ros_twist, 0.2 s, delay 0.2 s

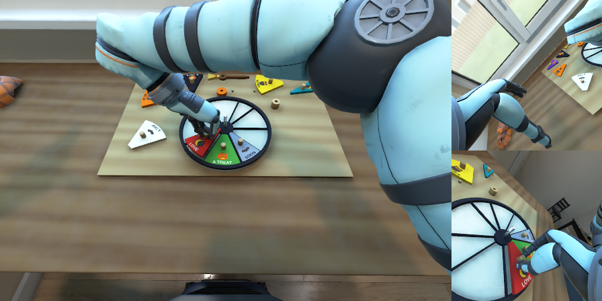R 516 46 837, -1 0 -100, -31 -95 0, 1, tips 13 30 105, 13 50 106, 6 37 55. L 454 365 1041, 0 0 -100, -100 0 0, 81, tips 13 10 103, 18 -89 104, 3 -90 105. Base. Head 0 35. Camera 268 3 1155, 54 0 -84, 0 -100 0

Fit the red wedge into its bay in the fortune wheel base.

right_twist: {linear: {x: 0.001, y: -0.003, z: -0.003}, angular: {x: 0.00, y: 0.00, z: 0.00}}
right_gripper: {position: 0.000}
right_thumb: {thumb_x: 0.000, thumb_y: 0.000, thumb_z: 0.000}
right_index: {index_x: 0.000, index_y: 0.000, index_z: 0.000}
right_middle: {middle_x: 0.000, middle_y: -0.001, middle_z: 0.007}
left_twist: {linear: {x: 0.000, y: 0.000, z: 0.000}, angular: {x: 0.00, y: 0.00, z: 0.00}}
left_gripper: {position: 0.081}
left_thumb: {thumb_x: 0.000, thumb_y: 0.000, thumb_z: 0.000}
left_index: {index_x: 0.000, index_y: 0.000, index_z: 0.000}
left_middle: {middle_x: 0.000, middle_y: 0.000, middle_z: 0.000}
cmd_vel: {linear: {x: 0.000, y: 0.000}, angular: {z: 0.00}}
head: {pan: 0.00, tilt: 0.00}
